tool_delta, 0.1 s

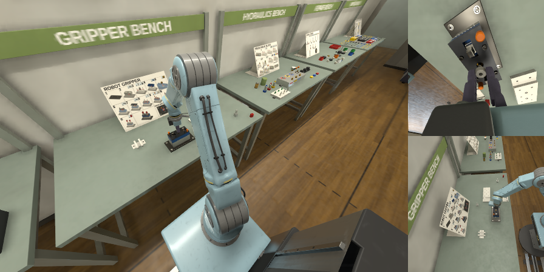R -151 554 568, 0 100 0, -39 0 92, 17. Base. Camera 666, 0 73 68, 100 0 0

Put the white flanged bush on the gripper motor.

R500499503500500500484
